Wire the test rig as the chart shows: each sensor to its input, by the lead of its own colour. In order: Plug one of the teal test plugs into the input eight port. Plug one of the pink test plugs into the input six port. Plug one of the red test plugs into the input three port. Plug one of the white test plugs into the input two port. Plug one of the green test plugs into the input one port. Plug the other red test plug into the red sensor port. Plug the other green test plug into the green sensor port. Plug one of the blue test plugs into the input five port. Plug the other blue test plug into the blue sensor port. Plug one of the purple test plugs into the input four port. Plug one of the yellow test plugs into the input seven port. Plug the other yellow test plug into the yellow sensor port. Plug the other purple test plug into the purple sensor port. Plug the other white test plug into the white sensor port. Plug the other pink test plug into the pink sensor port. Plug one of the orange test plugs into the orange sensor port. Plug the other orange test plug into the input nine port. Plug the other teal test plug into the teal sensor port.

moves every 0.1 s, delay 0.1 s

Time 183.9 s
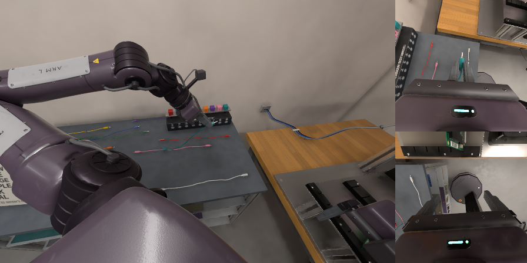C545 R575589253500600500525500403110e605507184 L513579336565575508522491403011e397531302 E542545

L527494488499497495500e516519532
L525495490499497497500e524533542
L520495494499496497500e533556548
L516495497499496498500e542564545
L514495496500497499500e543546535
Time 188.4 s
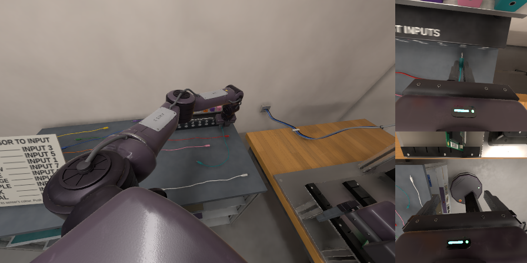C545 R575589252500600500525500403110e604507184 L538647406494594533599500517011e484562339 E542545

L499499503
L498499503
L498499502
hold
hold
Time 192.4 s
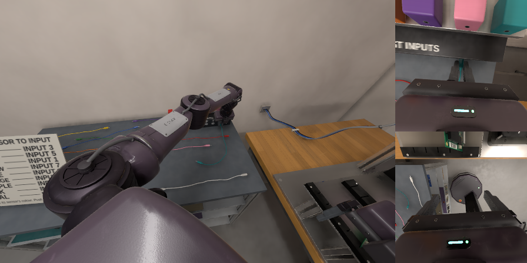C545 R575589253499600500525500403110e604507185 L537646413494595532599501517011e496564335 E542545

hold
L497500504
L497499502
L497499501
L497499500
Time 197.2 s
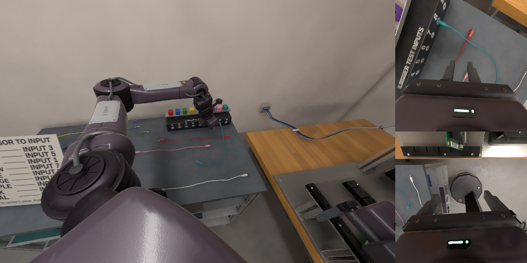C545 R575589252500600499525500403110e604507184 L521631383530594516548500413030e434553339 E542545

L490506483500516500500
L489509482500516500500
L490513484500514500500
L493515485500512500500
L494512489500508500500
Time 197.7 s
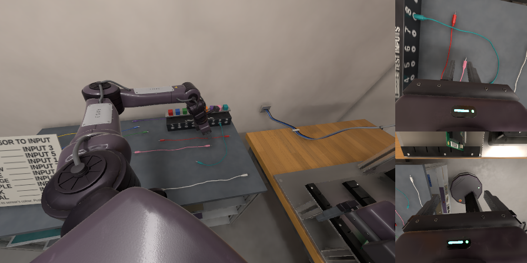C545 R575589252500600499525500403110e605507184 L515637374534594506519500402030e427554336 E542545

L496507493500505500500
L498503496
hold
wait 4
L501499499
hold
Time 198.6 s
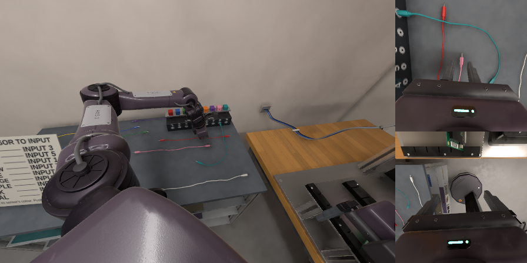C545 R575589252500600499525500403110e605507184 L514640372534594504512500401030e426555335 E542545

hold
hold
L499501499
L499503499
L499507498
L500511498
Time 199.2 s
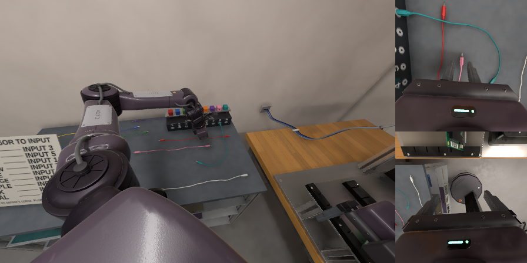C545 R575589252500600499525500403110e605507184 L514641372534594504512500401030e427555335 E542545

L500516498
L500518498
L501516498
L500513499
L500509499e504500502
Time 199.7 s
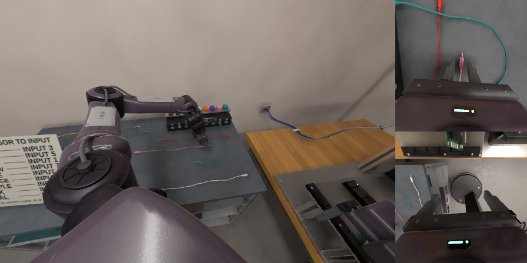C545 R575589252500600499525500403110e605507184 L514650371534594504512500401030e428557336 E542545

L500505498e504499502
hold
hold
L500500499
L500500499500500500470
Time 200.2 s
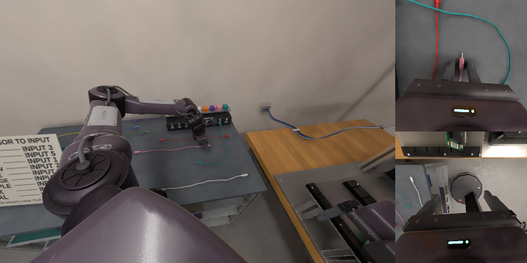C545 R575589252500600500525500403110e604507184 L514652371534594504512500401030e429557336 E542545

L500499499
hold
hold
hold
hold
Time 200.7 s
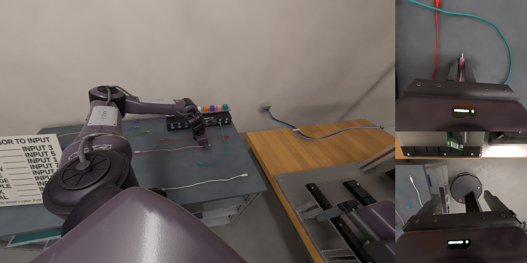C545 R575589252500600499525500403110e604507184 L514652371534594504512500401011e429557336 E542545

hold
hold
L500494498
L500489498
L501480497500498500500
L502473495500496500500
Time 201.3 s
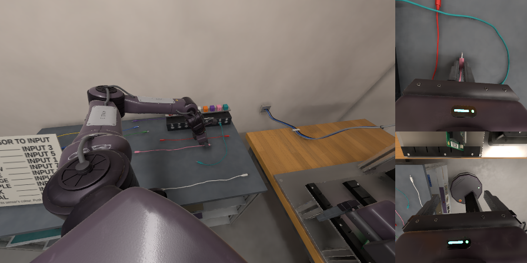C545 R575589252500600499525500403110e604507184 L514650371534594504512500401011e429557336 E542545

L505472492500491500500
L508477489500487500500
L510481489500485500500
L510483489500484500500
L509484488500484500500
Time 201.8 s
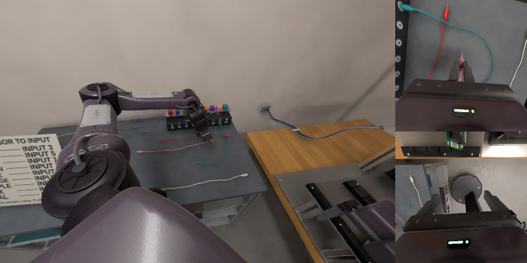C545 R575589252500600499525500403110e604507184 L517637367532594511534500406011e427554335 E542545

L509486489500484500500
L508488491500485500500
L507490493500485500500e512495506
L505492496500484500500
L505494499500484500500
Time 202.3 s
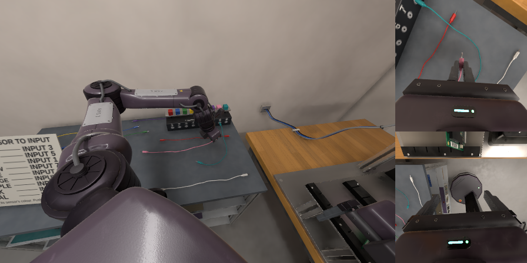C545 R575589252500600499525500403110e604507184 L521631363528594519558499418011e430553337 E542545

L503497502500484500500
L502499505500484500500
L501501508500485500500
L500503511500485501500
L499505513500484500500
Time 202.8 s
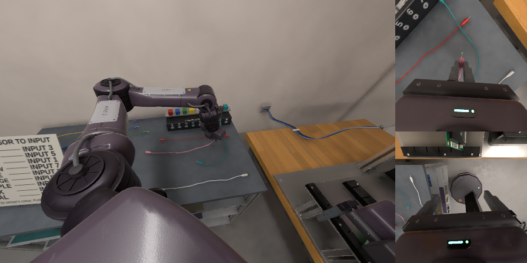C545 R575589252500600499525500403110e604507184 L523630365521594527580499439011e436553339 E542545

L498506514501484500500
L497507515501484500500
L495508516500484500500
L495509517500484500500e513500504
L495509518500485500500
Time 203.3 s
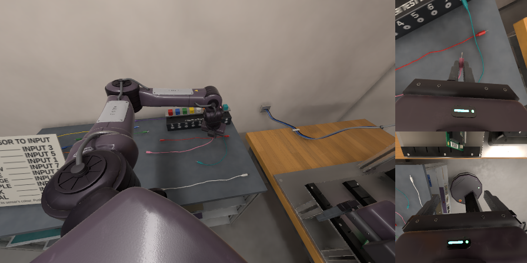C545 R575589252500600500525500403110e604507184 L522634374512594532594500467011e442554341 E542545

L495509517500485500500
L495509517500484500500
L496509518501484500500
L496509519501484500500
L495510525500485500500
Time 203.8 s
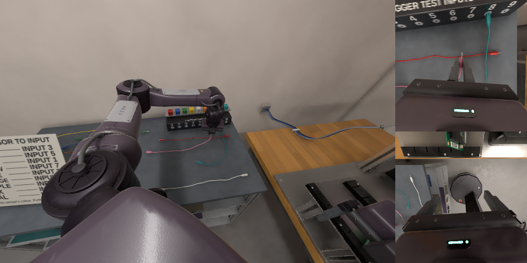C545 R575589252500600500525500403110e604507184 L519640384502594534600500496011e449555343 E542545

L495511531500487500500
L495509531500491500500
L494506527
L495503519
L497501511501500500500
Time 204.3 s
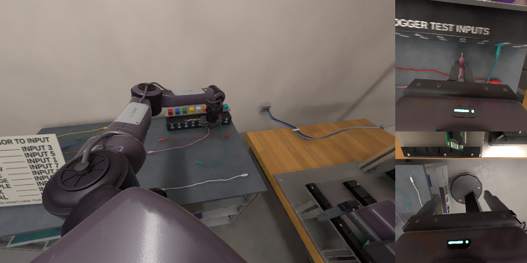C545 R575589252500600499525500403110e604507183 L516645400495594533599500516011e458558343 E542545

L499500505
hold
hold
hold
L500499500
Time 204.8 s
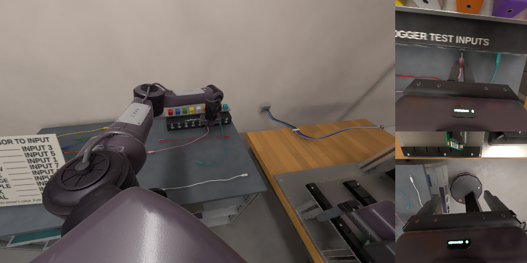C545 R575589252500600500525500403110e604507183 L516646404495594533599500516011e459559343 E542545

L500500500
L500500501
L499499502
L499499502
L499499501
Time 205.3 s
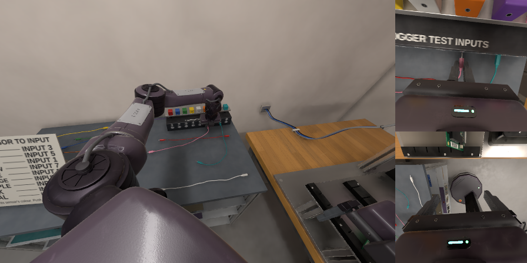C545 R575589252500600499525500403110e604507184 L515646405494594533599500516011e460559343 E542545

L499499501
L499499502
L499499502
hold
hold
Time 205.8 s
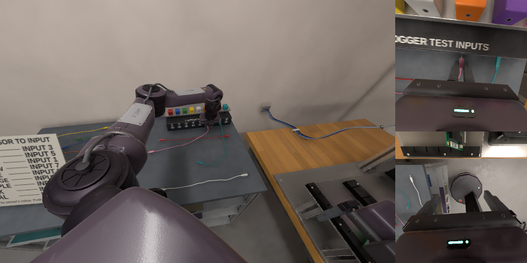C545 R575589252500600500525500403110e604507184 L515646406494594533599500516011e460559343 E542545

L500499502
L499499505
L499500507
L499500507
L498500507
L498500508
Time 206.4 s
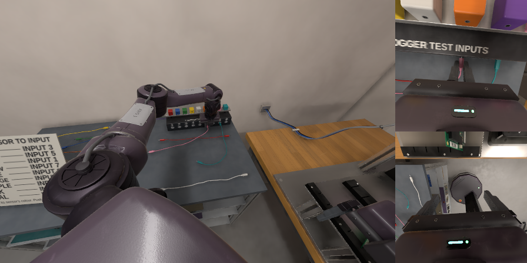C545 R575589253500600500525500403110e604507184 L515646408494594532599501516011e462559344 E542545

L499500509
L499499508
hold
hold
hold
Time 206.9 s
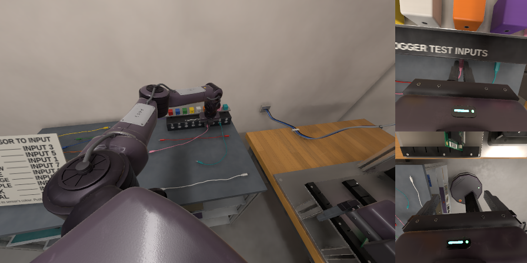C545 R575589253500600500525500403110e604507185 L515646409494595532599501516011e463560344 E542545

L499499505
L499499503e499497500
L499500500e498497500
L500500498
hold
L500499497
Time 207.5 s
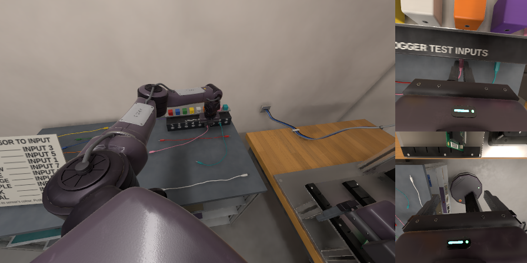C545 R575589252500600499525500403110e604507184 L515647408494594533599500516011e462559343 E542545

hold
hold
L500499497500500500519
hold
hold
hold
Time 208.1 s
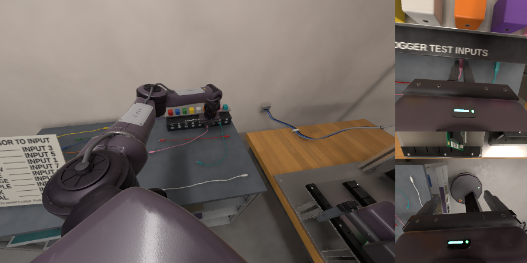C545 R575589252500600499525500403110e604507183 L515647408494594534599500516011e461559343 E542545

L500499498
hold
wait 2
R499498499 L500497499
R499491499e499493502 L500490498e503492500
R500483498e499485501 L500482498e503484500
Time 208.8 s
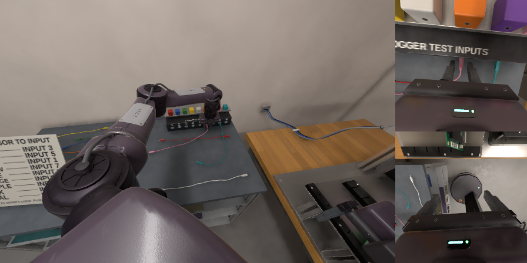C545 R575589252500600499525500403110e604507184 L515647408494594533599500516030e461559343 E542545

R500476498e500479501 L499475499e503480500
R500474498e500478501 L498474498e503478500
R500477499e500479502 L499477498e503479500
R500480499e500480503 L500479499e504481500
R500481499e501480503 L500480500e504482500
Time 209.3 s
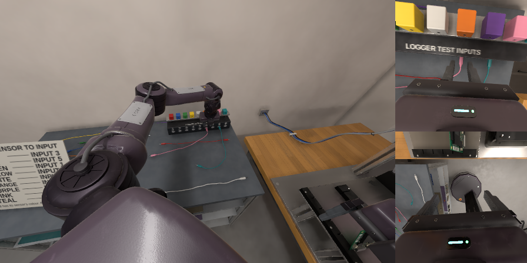C545 R575587252500600500525500403110e604506183 L515645408495594534599500516030e461557343 E542545

R499484499e501480503 L500483499e505482500
R499491498e502486504 L500490498e505488500
hold
hold
R500499499
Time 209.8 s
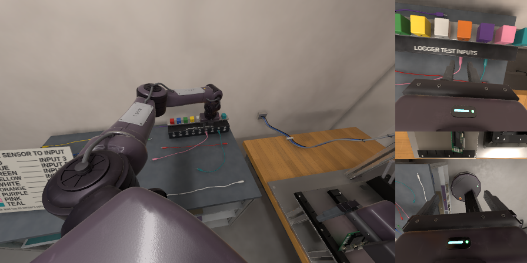C545 R575589252500600499525500403110e604507184 L515647408495594534599500516030e461559343 E542545

hold
hold
Le501505499
Le501513499
Le500518498
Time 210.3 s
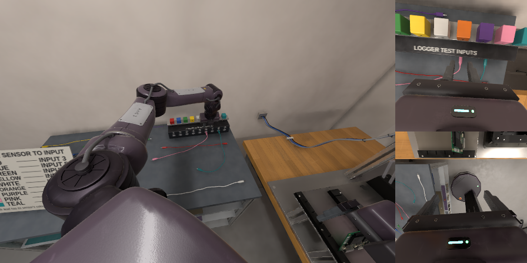C545 R575589252500600500525500403110e604507183 L515647408495594534599500516030e461559343 E542545

Le500520497
Le500519496
Le501519496
Le502519495
Le503519495
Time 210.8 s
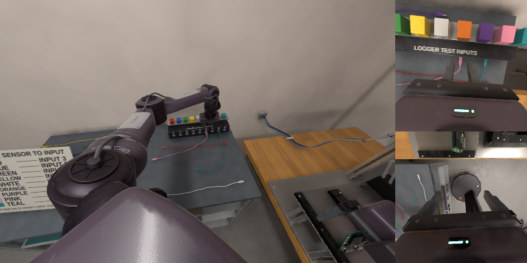C545 R575589252500600499525500403110e604507183 L515646408495594533599500516030e459569342 E542545

Le504519495
Le505519494
Le505518493
Le506518493
Le507518492
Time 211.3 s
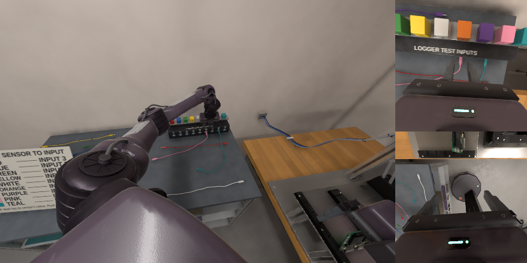C545 R575589252500600500525500403110e604507183 L515646408495594533599500516030e460579338 E542545

Le508518491
Le508518491
Le508518491
Le509517490
Le509517489
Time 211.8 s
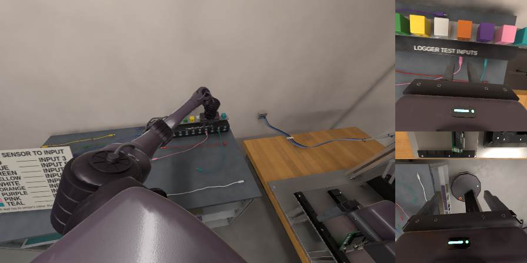C545 R575589252500600499525500403110e604507183 L515646408495594533599500516030e463590334 E542545

Le509517488
Le508516488
Le507515488
Le506515487
Le505514488
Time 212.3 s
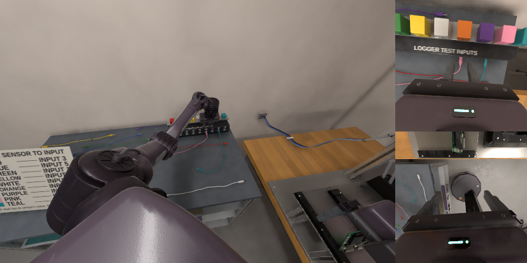C545 R575589252500600499525500403110e604507184 L515647408495594533599500516030e467601325 E542545

Le504512489
Le503509490
hold
hold
hold
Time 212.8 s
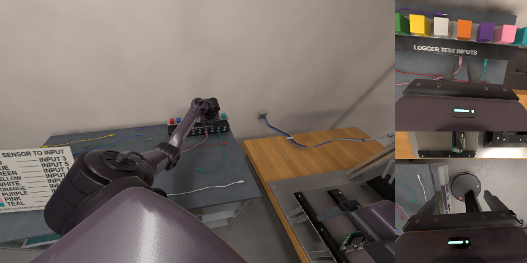C545 R575589252500600500525500403110e604507184 L515647408494594533599500516030e469606321 E542545

L496499497500498500500
L493499495500496500500
L488499492500493500500
L482499488500490500500
L477499486501487499500
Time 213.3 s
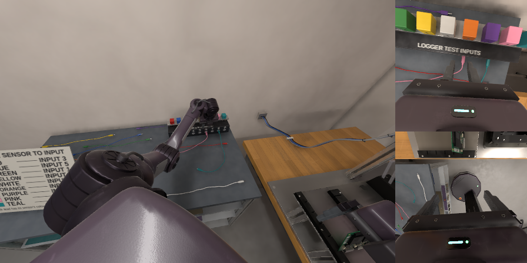C545 R575589252500600499525500403110e604507184 L512647406492594533597500522030e468608319 E542545

L473499484501485500500
L472499483500484500500
L473499482500484500500
L472499483500483500500
L472499484500483500500
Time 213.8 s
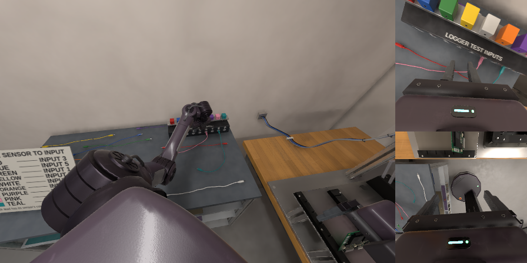C545 R575589252500600500525500403110e604507184 L498647398484594530587499549030e465615309 E542545

L472500485500484501500
L472501487500484501500
L472502489500484500500
L472502490500483500500
L472503491500483500500e495502496
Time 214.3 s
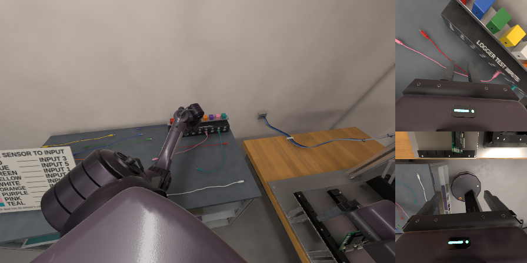C545 R575589252500600499525500403110e604507184 L482647391476594524568499573030e461620302 E542545

L472502492500484500500
L472502493500484500500
L472500493500483500500
L472500494500484500500
L473501494500484501500
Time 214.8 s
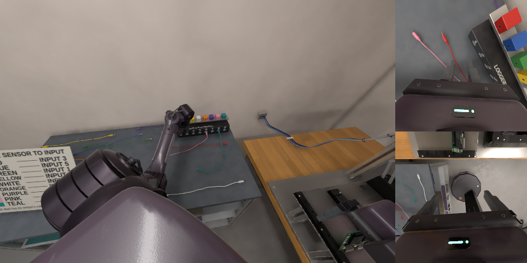C545 R575589252500600499525500403110e604507184 L467649387470594515541499591030e457621299 E542545

L473502494500484501500
L473503494500484500500
L473504494500483500500
L475505494500484500500
L480511494500486500500
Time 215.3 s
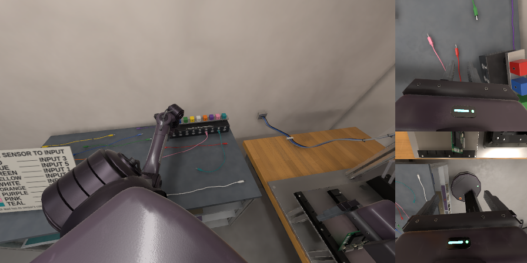C545 R575589252500600499525500403110e604507184 L452651384466594505511499599030e452621298 E542545

L485516495500489500500
L491514497500492500500
L496510499500495500500
L499505499
hold
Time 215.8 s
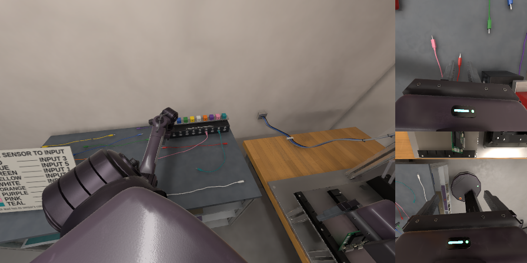C545 R575589253500600499525500403110e605507184 L445658383466594497492500600030e449621297 E542545

L500499498
hold
hold
hold
L500501499
L501504498
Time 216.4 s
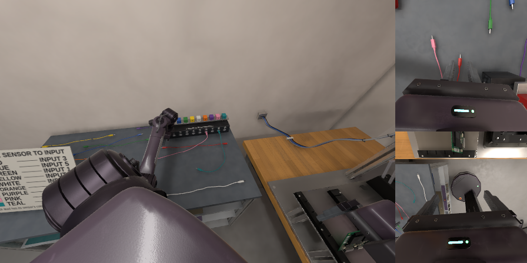C545 R575589252500600499525500403110e604507184 L445658382466594498492500600030e449621297 E542545

L501508498
L501512498
L501516498
L501518497500499501500
L500516498
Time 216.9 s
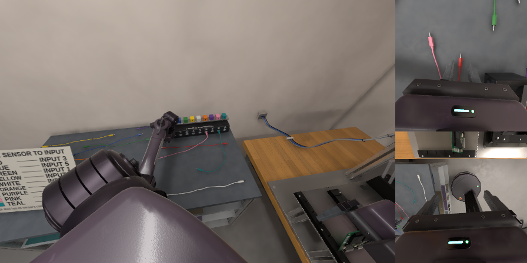C545 R575589253500600499525500403110e604507184 L445664382466594497492500600030e447621296 E542545

L499513498
L500509499
L500505498
L500501499
hold
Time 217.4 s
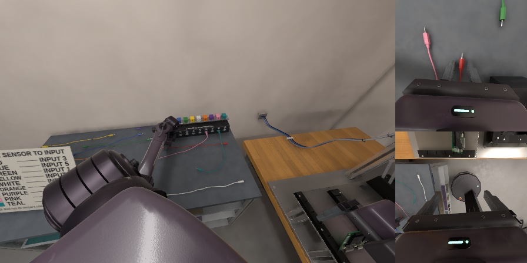C545 R575589252500600499525500403110e604507184 L445671382465594497491500600030e446620296 E542545

hold
L500499499500500500470
hold
hold
hold
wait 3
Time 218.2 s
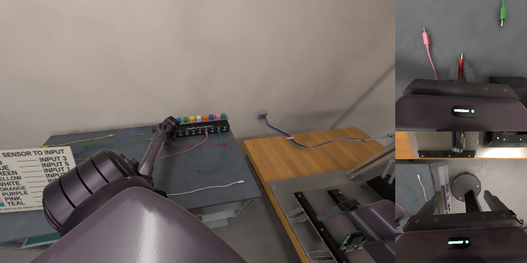C545 R575589252500600499525500403110e604507184 L445671382465594497491500600011e446620296 E542545

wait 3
L498497498
L495494497
L488491496501500499500
L480489495
L471492494500501501500
